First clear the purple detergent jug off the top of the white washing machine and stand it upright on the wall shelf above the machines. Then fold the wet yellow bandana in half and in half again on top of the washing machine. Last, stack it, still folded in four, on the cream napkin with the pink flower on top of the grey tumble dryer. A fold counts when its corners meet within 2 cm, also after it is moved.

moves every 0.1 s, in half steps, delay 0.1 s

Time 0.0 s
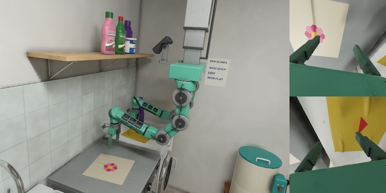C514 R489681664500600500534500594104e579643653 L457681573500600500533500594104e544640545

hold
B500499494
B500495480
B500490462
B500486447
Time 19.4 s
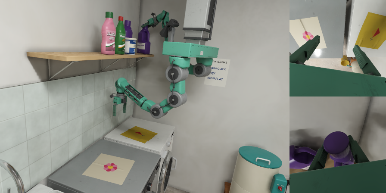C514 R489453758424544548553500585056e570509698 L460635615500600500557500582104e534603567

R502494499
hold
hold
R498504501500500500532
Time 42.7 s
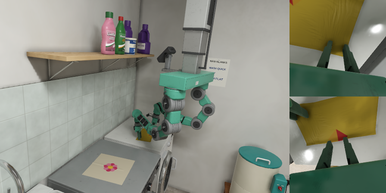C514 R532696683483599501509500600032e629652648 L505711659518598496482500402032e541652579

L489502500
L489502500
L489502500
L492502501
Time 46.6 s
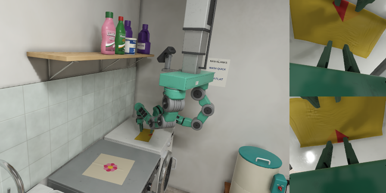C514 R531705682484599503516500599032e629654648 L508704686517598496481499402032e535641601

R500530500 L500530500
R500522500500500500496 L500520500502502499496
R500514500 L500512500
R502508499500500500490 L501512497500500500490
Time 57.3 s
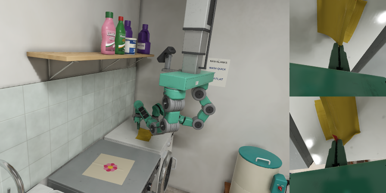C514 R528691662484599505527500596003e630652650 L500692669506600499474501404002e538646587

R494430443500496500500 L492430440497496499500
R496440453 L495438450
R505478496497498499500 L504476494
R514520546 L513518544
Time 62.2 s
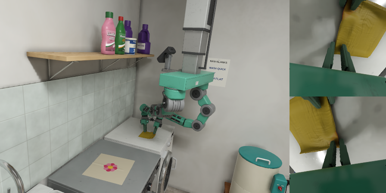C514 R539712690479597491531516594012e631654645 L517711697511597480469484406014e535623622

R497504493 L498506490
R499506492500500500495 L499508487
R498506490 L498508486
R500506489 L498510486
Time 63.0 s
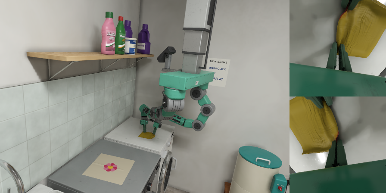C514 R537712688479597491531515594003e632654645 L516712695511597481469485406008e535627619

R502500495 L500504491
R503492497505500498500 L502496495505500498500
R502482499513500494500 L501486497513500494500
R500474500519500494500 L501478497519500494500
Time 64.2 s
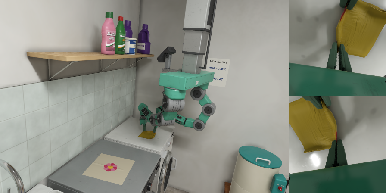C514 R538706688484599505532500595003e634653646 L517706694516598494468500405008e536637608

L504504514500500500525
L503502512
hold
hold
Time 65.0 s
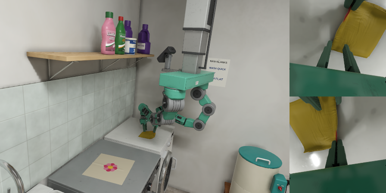C514 R538706688484599505532500595003e634653646 L517707696516598494468500405033e536636610

hold
L492500506497500508500
L482502513497500517500
L476502520495500522500
L475506518495502522500
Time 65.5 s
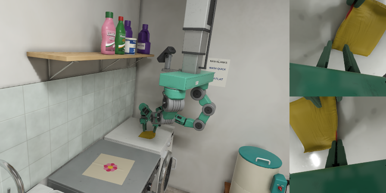C514 R538706688484599505532500595003e634653646 L515707697511599493468497405033e537634612

L480510514497502519500
L488518508499500513500
L495514502499500507500
hold
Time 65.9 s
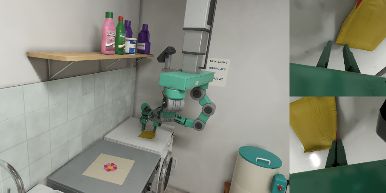C514 R538706688484599505532500595003e634653646 L511709700498600490468490406033e538631616

hold
hold
L502506499504500498500
L500510500505500498493
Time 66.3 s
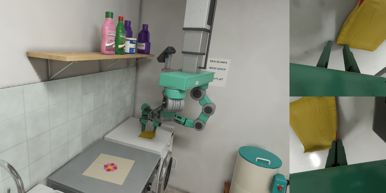C514 R538706688484599505532500595003e634653646 L511710700497599490468490406033e538630617

L500510500505500498500
L500506500502500499485
L498506496
L499508492
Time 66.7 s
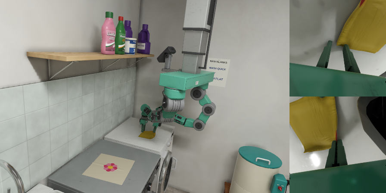C514 R538706688484599505532500595003e634653646 L511711700498600493468493405033e538632615

L498508490
L498508490
hold
L499506494
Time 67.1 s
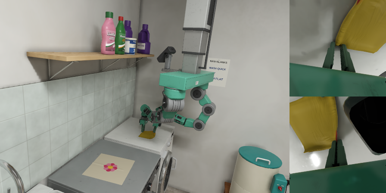C514 R538706688484599505532500595003e634653646 L511712699498600493468493405017e538634614

L499502492
L500498489500500500500
L499492487
L498486490
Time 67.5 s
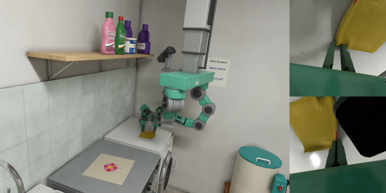C514 R538706688484599505532500595003e634653646 L510711698498600493468493405018e538635612

L497484493
L497484493
L498488490
L497492493
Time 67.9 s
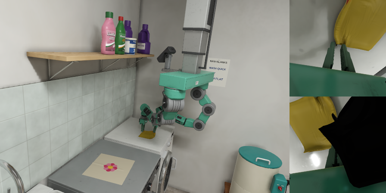C514 R538706688484599505532500595003e634653646 L510708696498600493468493405018e538636610

L498502495
L499508498
L499512498
L499512498
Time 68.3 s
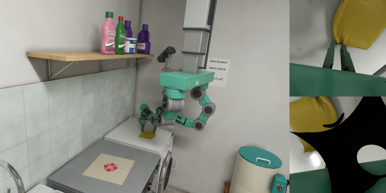C514 R538706688484599505532500595003e634653646 L509708695498600493468493405018e538637609

hold
L500502500
hold
hold
L502502504504500498491
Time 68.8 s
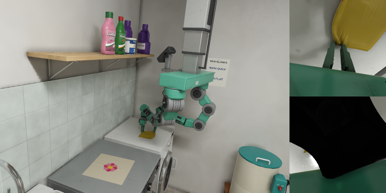C514 R538706688484599505532500595003e634653646 L509710695498600493468493405018e538637609

L502506505507500497491
L501508508510500498491
L502508505508500499500
L502508505505500498495
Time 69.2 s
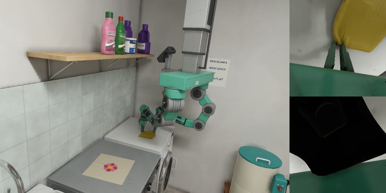C514 R538706688484599505532500595003e634653646 L509710695499600497468497405014e538639607

hold
L499502503
hold
hold
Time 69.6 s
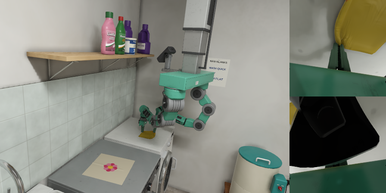C514 R538706688484599505532500595003e634653646 L510712697500600500468500405003e538640607

hold
R499486492500496500500 L500484491498496496500
R494472483500492500500 L498468481498492490500
R492454473 L492450473
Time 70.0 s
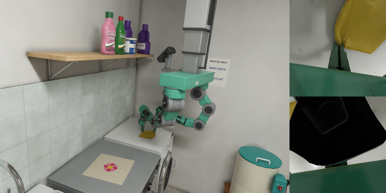C514 R538705687483598505530500595003e634653646 L510709695502600499470500405003e538640606

R489444466 L490444467498498496500
R491434460 L490432463
R488428459 L487428457
R487424457 L487424456
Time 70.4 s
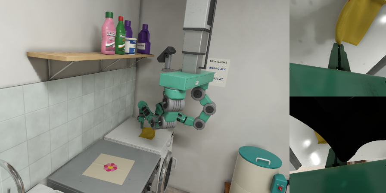C514 R535692680483598505528500596003e634651647 L508697688505600499472501404003e537641601

R487422456 L487424456
R485428452 L485426452
R480434450499498498500 L479434448497498499500
R469446446499494498500 L468446440497494499500
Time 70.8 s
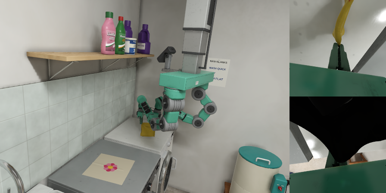C514 R533678672483598505528500596003e630649649 L505683680505600499472501404003e537641595

R461460443500492500500 L459460433498492501500
R456474441500490500500 L453474429498490501500
R453482440500488500500 L451484430500488500500
R456488447498488501500 L454490437499490498500
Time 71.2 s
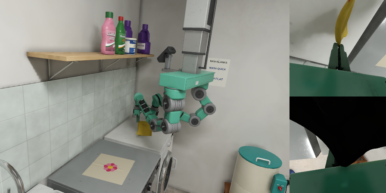C514 R524669658484599504522500598003e621646651 L496674665505600499478500402003e537639588

R462490454498490501500 L459490444497492499500
R470492463500492500500 L469492455498492501500
R477494473 L476494467
R489496485 L487496482500498500500
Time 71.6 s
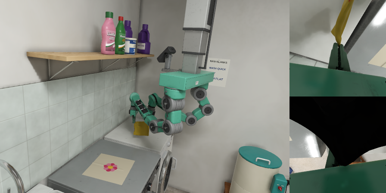C514 R517667649484599503516500599003e613645651 L488672654505600499484500401003e536639581

Re502492499 Le503464492
hold
R501502502500498500500
Le505466496
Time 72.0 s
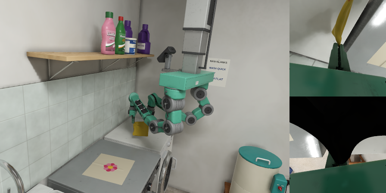C514 R516667648484599503515500599003e612644651 L487671652505600499485500401003e536639580

hold
hold
hold
R500498500
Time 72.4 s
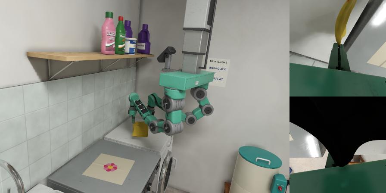C514 R516667648483599502515500599003e612644651 L487671652505600499485500401003e536639580

Le504466494
Le504466494
Le504466494
Le504466494
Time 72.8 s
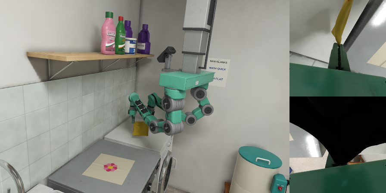C514 R516667648483599502515500599003e612644651 L487671652505600499485500401003e536639580

Le504466494
hold
hold
hold
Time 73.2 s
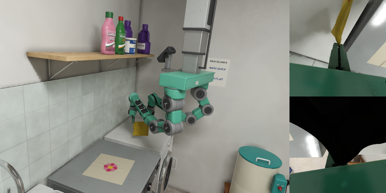C514 R516667648483599502515500599003e612644651 L487671652505600499485500401003e536639580

hold
B499503500
B498508500
B496515500
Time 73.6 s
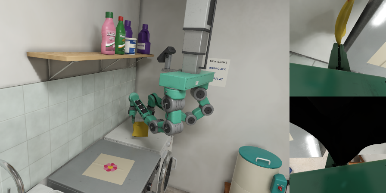C514 R516667648483599502515500599003e612644650 L487671652505600499485500401003e536639580

B494523500
B491531500
B489538500
B488544500
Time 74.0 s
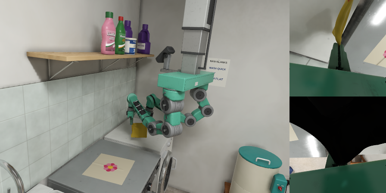C514 R512667638483599502515500599003e609644642 L483671642505600499485500401003e533639571

B486549500
B485555500
B484559500
B483563500
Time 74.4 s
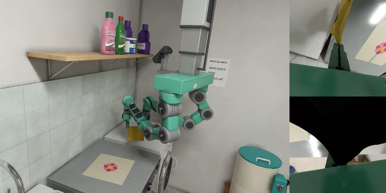C514 R505667616483599502515500599003e602644622 L476671620505600499485500401003e526639551

B481566499
B481568499
B480570500
B480570500
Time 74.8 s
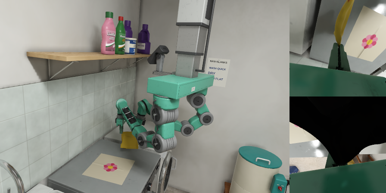C514 R496667592484599502515500599003e592644594 L468671596505600499485500401003e516639524

B480571500
B481570500
B481568500
B482566499
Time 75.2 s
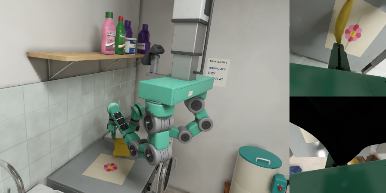C514 R485667559483599502515500599003e582644565 L456671563505600499485500401003e506639495

B483562499
B484558500
B485554500
B486549500
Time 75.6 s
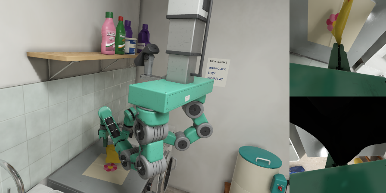C514 R476667534483599502515500599003e573644539 L447671538505600499484500401003e497639469

B488542500
B490536500
B492529500
B494522500
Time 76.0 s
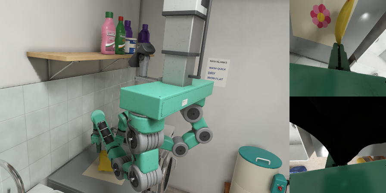C514 R470667518483599502515500599003e567644520 L442671522505600499484500401003e491639450

B496514500
B498507500
hold
hold
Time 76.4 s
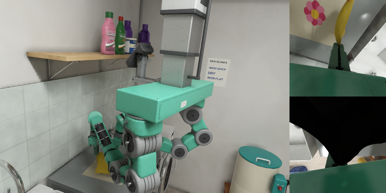C514 R468667511483599502515500599003e564644514 L439671516505600499484500401003e488639443

hold
hold
hold
hold
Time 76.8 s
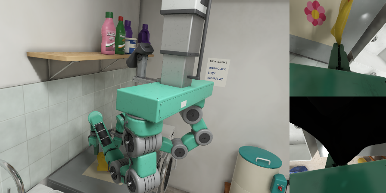C514 R468667512483599502515500599003e564644514 L440671516505600499484500401003e488639444

hold
hold
hold
hold
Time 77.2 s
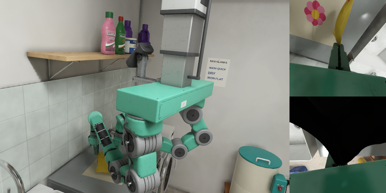C514 R468667512483599502515500599003e564644514 L440671516505600499484500401003e488639444

hold
hold
hold
hold
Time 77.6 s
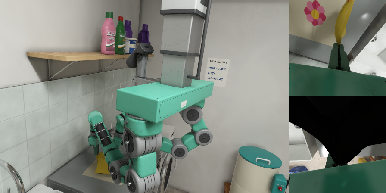C514 R468667512483599502515500599003e564644514 L440671516505600499484500401003e488639444

hold
hold
hold
hold
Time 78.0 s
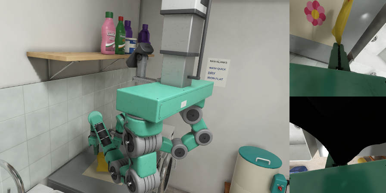C514 R468667512483599502515500599003e564644514 L440671516505600499484500401003e488639444

hold
R501512513 L501512513
R501526526501500502500 L503526525500498500500e499502512
R503540540 L503540540
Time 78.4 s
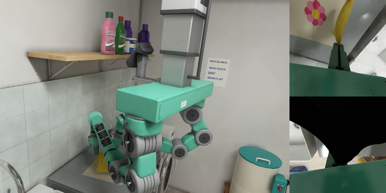C514 R468668513483599502515500599003e565644514 L440673517505600499484500401003e488639444

R504550547 L504548547
R505556555 L505554555
R508558560 L506558561
R508558562 L507558563
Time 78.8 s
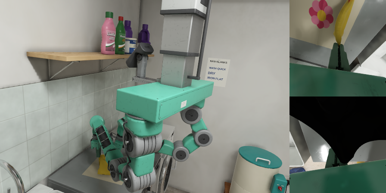C514 R469679524483598502515500599003e568648515 L441683528505600499485500401003e486641449

R508558562 L509558564
R509558564 L508558562
R510560566 L509560564
R512562569 L509558564
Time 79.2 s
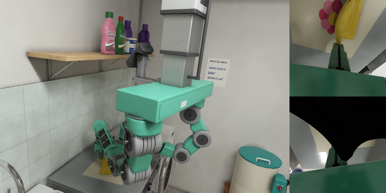C514 R471690535483598502515500599003e571651515 L442694539506600499485499401003e484641458

R511562572 L508556562
R509562568 L507550554
R509560558 L505542546
R506548541 L505532535
